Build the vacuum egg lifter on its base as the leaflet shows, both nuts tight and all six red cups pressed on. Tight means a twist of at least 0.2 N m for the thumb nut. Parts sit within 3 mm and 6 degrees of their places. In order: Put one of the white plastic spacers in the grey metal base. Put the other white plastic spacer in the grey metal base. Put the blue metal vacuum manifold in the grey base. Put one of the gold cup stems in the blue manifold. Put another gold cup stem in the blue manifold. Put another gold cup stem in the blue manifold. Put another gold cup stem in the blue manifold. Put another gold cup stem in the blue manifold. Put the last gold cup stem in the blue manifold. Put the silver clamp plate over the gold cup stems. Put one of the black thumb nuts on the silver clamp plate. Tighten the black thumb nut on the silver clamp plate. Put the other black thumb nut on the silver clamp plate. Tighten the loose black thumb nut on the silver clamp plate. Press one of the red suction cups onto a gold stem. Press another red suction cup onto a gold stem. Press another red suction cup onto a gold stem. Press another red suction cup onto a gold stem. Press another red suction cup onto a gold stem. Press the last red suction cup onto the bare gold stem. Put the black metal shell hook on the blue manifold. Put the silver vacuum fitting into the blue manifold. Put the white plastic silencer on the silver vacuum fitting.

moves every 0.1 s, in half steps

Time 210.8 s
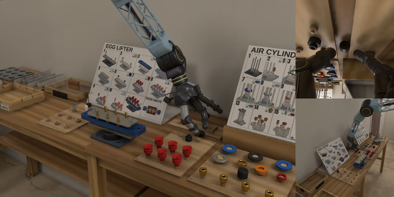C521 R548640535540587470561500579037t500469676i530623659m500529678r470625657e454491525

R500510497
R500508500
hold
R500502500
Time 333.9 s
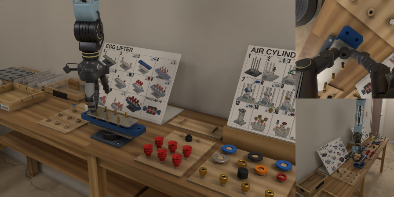C521 R448620546500600500507500600019t500477676i530620661m500519678r470620661e442437529

R500500500500502500500t500513496i500492506m500483493r500492506
R500500500500508500500i500492506r500492506
R500498500500518500500i500492506r500492505
R500498500500530500500t500512496i500492505r500492505
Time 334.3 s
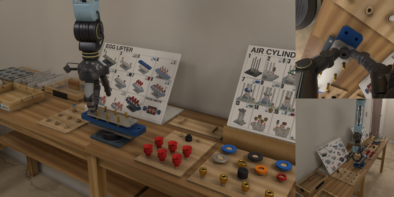C521 R448620546500600500516500599018t500477676i530611668m500519678r470609668e442437529

R500498500500540500500i500494504r500492505
R500498500500546500500r500492505
R499500499500550500500i500496502r500492504
R499500499500550500500i500497502r500491504
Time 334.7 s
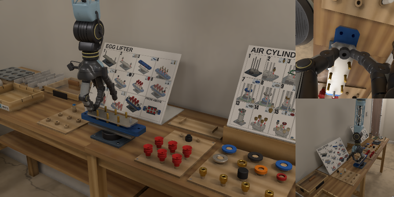C521 R449620546500600500549500587018t500477676i530604672m500519678r470600674e441437529

R499500499500550500500i500497502
R500500500500550500500i500497501
R500498500500548500500i500499500
R500498500500548500500i500499500r500499501
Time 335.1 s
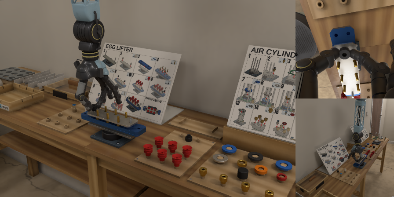C521 R449620546500600500577500564018t500477676i530602673m500519678r470595676e440437530

R500498500500546500500i500497501
R500498500500540500500
R500498500500532500500i500496502
R500498500500526500500i500496502
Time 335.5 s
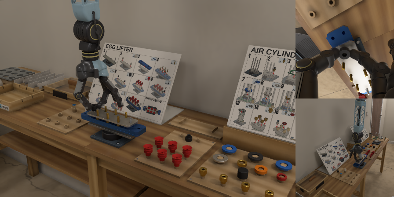C521 R449620546500600500592500539018t500477676i530597675m500519678r470594676e439437530

R500498500500520500500
R500498500500510500500
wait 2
Rt500506498m500491497
Rt500501500m500499500
Rt500499500m500501500
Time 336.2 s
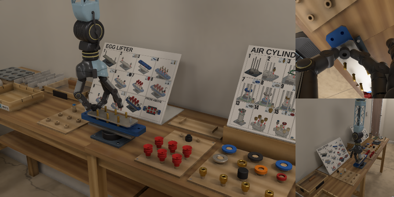C521 R449620546500600500594500533021t500476676i530595676m500521678r470594676e438437531

hold
R500500500t500499499m500500499
Rt500499500m500501500
Rt500495500i500502499m500505500r500502499
Rt500495500i500515492m500506500r500515492
Ri500522487m500504500r500520489
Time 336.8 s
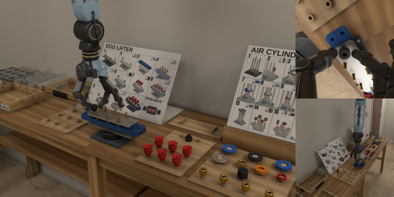C521 R449620546500600500594500533031t500472676i530604672m500526678r470603672e438437531

Rt500499500i500521486r500520488
R500500500500494500500i500513490r500515489
R500500500500484500500i500509493r500510492
R500500500500468500500
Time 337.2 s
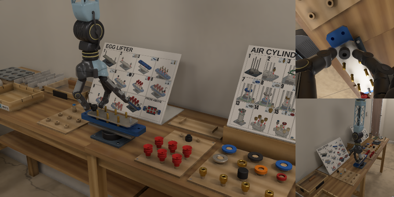C521 R449620546500600500591500541032t500471676i530623659m500527678r470621661e438437531

R500500500500450500500i500503497r500505496
R500500500500438500500
R500500500500434500500r500502498
R501498499500434500500
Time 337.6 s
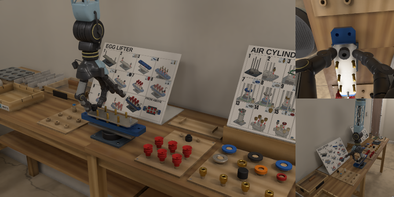C521 R448620546500600500563500577032t500471676i530624657m500527678r470623659e440437530

R501498499500432500500
R501500499500434500500r500503497
R500500500500440500500
R500500500500450500500
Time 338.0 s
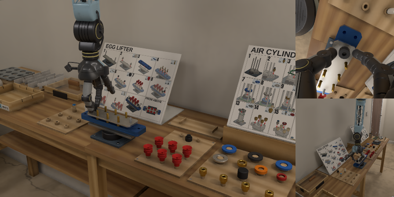C521 R449620546500600500521500598032t500471676i530624657m500527678r470622659e441437529

R499498499500462500500
R499500499500476500500
hold
R500500500
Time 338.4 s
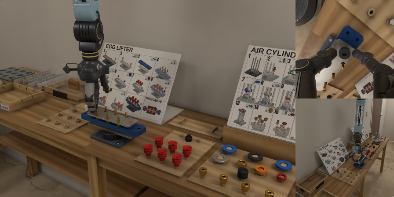C521 R449620546500600500506500600032t500471676i530624657m500527678r470622659e442437529

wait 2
Rt500504500m500496500r500502498
Rt500505500m500495500
Rt500505500m500495500
Rt500505500m500495500r500503497
